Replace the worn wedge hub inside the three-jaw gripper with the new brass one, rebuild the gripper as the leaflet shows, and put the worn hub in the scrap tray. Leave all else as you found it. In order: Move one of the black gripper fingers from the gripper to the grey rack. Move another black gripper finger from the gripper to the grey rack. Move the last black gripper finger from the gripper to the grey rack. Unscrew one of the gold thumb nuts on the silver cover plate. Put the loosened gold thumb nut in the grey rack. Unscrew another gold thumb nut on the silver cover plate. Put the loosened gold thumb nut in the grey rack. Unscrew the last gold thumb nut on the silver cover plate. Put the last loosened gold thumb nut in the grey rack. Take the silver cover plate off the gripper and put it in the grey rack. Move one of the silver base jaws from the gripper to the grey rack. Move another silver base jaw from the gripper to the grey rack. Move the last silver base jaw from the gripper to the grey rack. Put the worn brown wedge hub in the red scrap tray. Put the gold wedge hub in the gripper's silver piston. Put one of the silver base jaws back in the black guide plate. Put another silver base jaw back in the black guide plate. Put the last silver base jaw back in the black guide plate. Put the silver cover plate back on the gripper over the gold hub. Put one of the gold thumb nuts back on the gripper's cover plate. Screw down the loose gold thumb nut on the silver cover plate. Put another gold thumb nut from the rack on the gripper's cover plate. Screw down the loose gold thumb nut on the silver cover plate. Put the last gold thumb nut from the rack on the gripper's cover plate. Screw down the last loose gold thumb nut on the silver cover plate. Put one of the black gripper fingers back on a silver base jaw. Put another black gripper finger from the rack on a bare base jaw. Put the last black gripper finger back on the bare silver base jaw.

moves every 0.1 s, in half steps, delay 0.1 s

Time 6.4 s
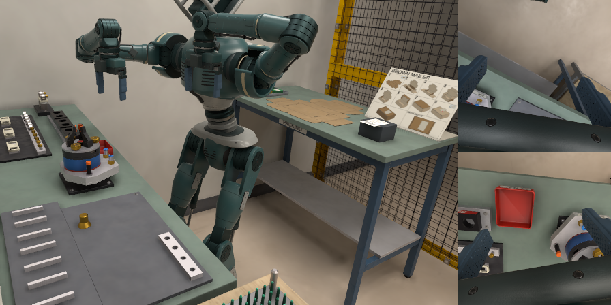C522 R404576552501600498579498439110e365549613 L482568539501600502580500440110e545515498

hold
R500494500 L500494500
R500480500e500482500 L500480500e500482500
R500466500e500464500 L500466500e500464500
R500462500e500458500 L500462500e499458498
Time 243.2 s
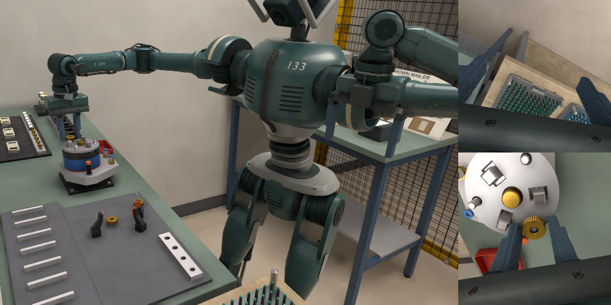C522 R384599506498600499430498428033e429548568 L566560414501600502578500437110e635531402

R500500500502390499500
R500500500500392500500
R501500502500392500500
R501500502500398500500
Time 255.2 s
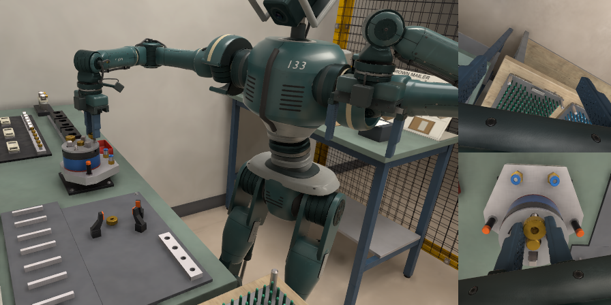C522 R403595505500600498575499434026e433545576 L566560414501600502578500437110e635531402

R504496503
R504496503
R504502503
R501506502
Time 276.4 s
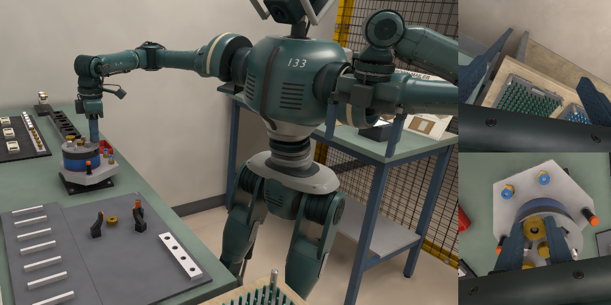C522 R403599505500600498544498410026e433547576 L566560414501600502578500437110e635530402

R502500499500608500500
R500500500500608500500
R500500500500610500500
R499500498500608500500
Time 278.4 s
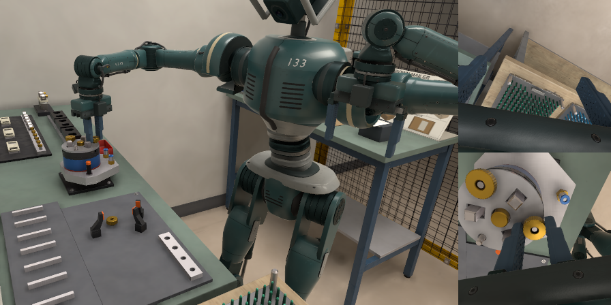C522 R406599508502600501558498581026e433547576 L566560414501600502578500437110e635530402

R499500498500608500500
R499500498500608500500
R499500498500602500500
R499500498500564500500
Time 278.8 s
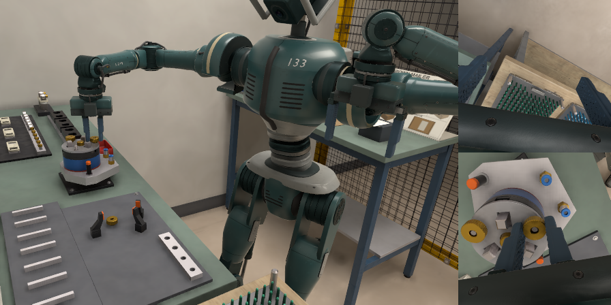C522 R405599506502600500599498513026e433547576 L566560414501600502578500437110e635530402

hold
hold
hold
R499500498500484500514
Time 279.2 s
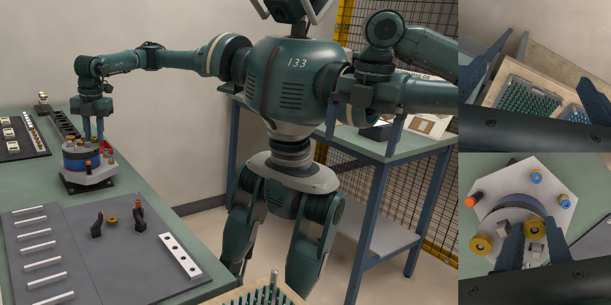C522 R405599506502600499600498494026e433547576 L566560414501600502578500437110e635530402

R499500498500464500506
R499500498500432500500
R500500500500404500500
R501500502500394500500
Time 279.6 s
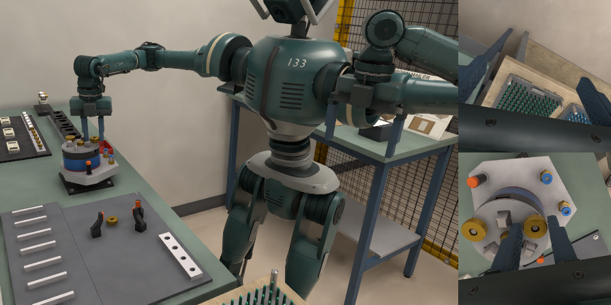C522 R405599506502600500595498532032e433547576 L566560414501600502578500437110e635530402

R501500502500392500500
R500500500500392500500
R500500500500392500500
R500500500500392500500
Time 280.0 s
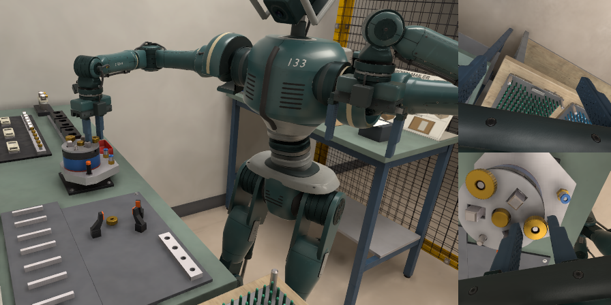C522 R405599508502600501541498591032e433547576 L566560414501600502578500437110e635530402

R498500501500392500500
R500500500500392500500
R500500500500390500500
R500500500500390500500
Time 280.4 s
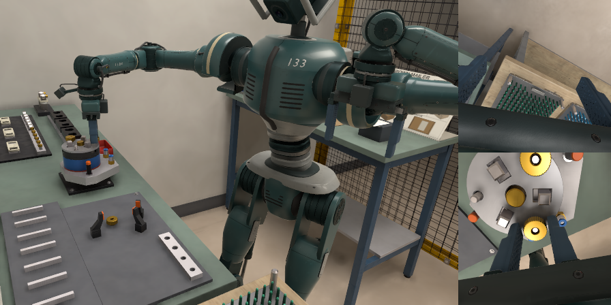C522 R404599509500600502461498592032e433547576 L566560414501600502578500437110e635530402

R500500500498392501500
R500500500498392501500
R500498500500392500500
R500500500500392500500
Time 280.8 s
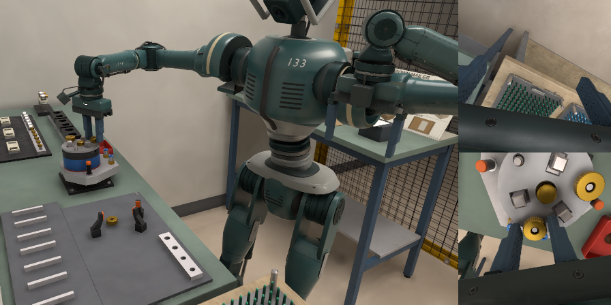C522 R403599509498600501406498534032e433547576 L566560414501600502578500437110e635530402

R498500501500392500500
R500500500500392500500
R499500498500392500500
R501500497500392500500
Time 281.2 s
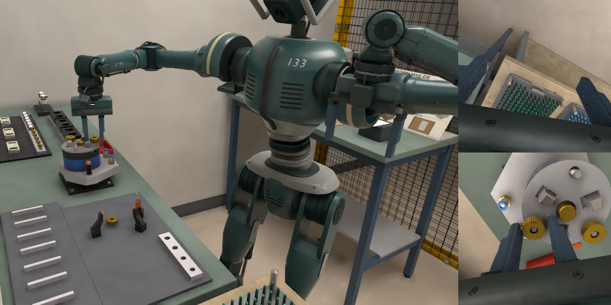C522 R402599508498600500411498454032e433547576 L566560414501600502578500437110e635530402

R500500500500390500500
R500500500500392500500
R500500500500392500500
R500502500500392500500
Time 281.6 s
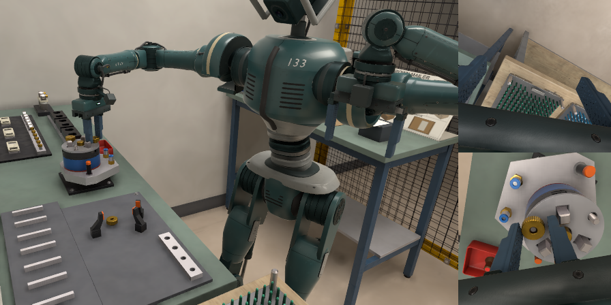C522 R402599506499600498474498403032e433547576 L566560414501600502578500437110e635530402

R501502502500392500500
R501500502500392500500
R500500500500400500500
R500500500500436500500
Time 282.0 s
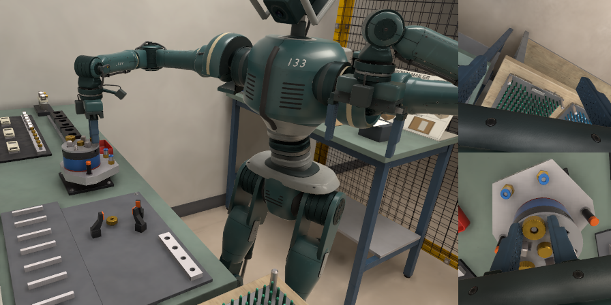C522 R403599505500600498553498415032e433547576 L566560414501600502578500437110e635530402

hold
hold
hold
R500500500500516500468
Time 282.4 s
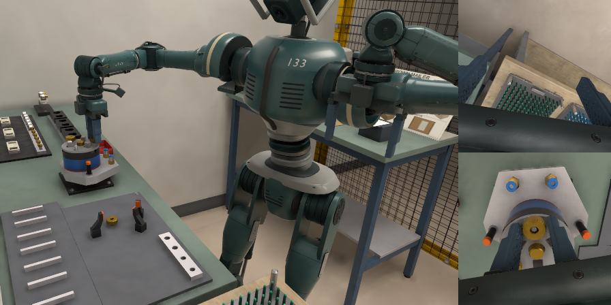C522 R404599505501600498567498426032e433547576 L566560414501600502578500437110e635530402

R498500501500536500500
R500500500500566500500
R500500500500594500500
R500500500500606500500
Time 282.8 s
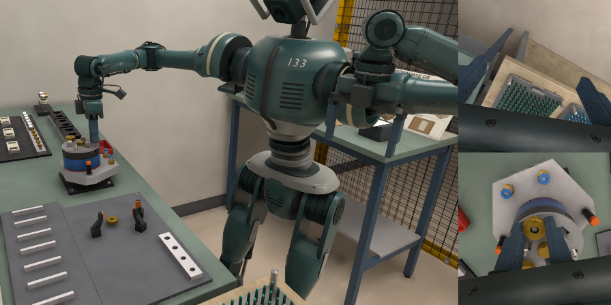C522 R403599505500600498535498406026e433547577 L566560414501600502578500437110e635530402

R499500498500608500500
R499500498500610500500
R499500498500610500500e497496499
R499500498500608500500
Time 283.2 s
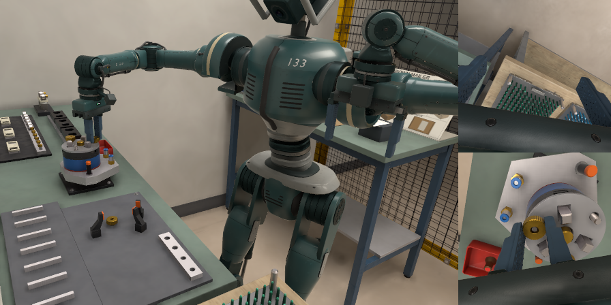C522 R402599507498600498455498411026e433547577 L566560414501600502578500437110e635530402

R499500498500608500500
R499500498500608500500
R499500498500608500500
R499500498500608500500
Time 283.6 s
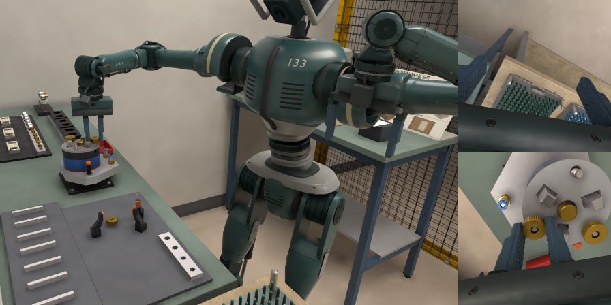C522 R402599508498600500404498472026e433546576 L566560414501600502578500437110e635530402

R499500498500608500500
R498500496500610500500
R498500496500610500500
R499500498498608501500
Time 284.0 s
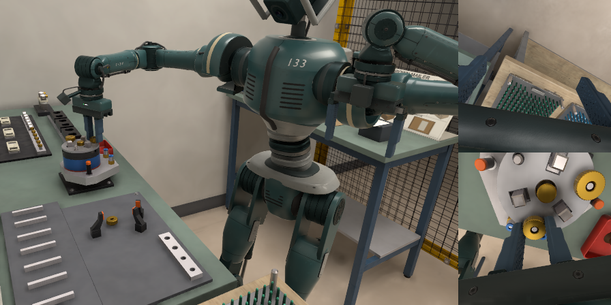C522 R403599509499600502415498552026e433547576 L566560414501600502578500437110e635530402

R499500498498608501500
R497500499500610500500
R497500499500610500500
R499500498500610500500
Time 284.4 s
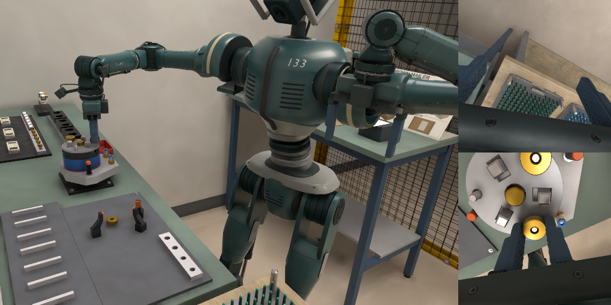C522 R405599509501600502480498598026e433547576 L566560414501600502578500437110e635530402

R500500500500486500500
hold
hold
hold
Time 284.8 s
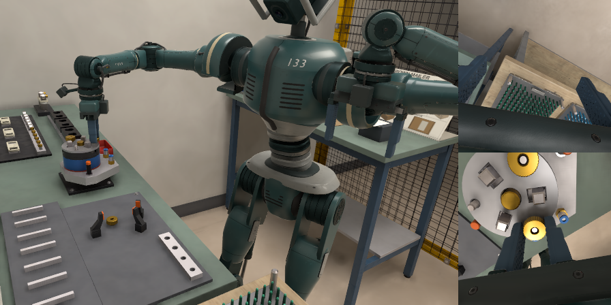C522 R405599509501600502484498599026e433547576 L566560414501600502578500437110e635530402

hold
R500500500500500500515
R500500500500500500508
R500500500
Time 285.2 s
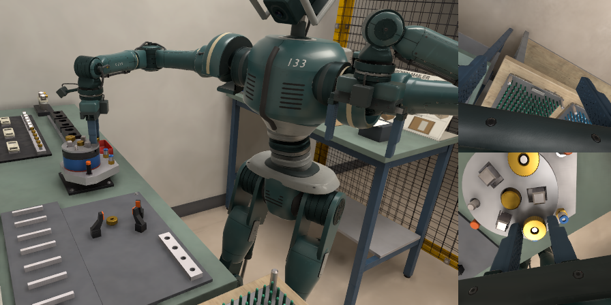C522 R405599509501600502484498599035e433547576 L566560414501600502578500437110e635530402

hold
R500498500
R500482500
R501464497500498500500
R507462483500490500500
